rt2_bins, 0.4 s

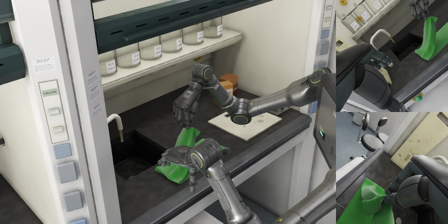R 678 -231 221, 6 7 -100, 63 77 10, 0, tips 18 45 150, 24 60 149, 4 59 149, -15 58 145, -33 60 130. L 686 204 279, 15 -20 -97, -55 80 -25, 114, tips 18 13 147, 25 -124 148, 5 -125 149, -15 -125 145, -33 -123 122. Camera 622 1296 1117, 8 -88 -47, -100 -7 -5

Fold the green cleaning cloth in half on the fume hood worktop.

0 101 94 99 119 134 127 255 128 128 128 128 128 128 128 128 128 128 128 128 128 128 128 128 128 128 128 128 128 0 128 128 128 128 128 128 128 128 128 128 128 128 128 128 128
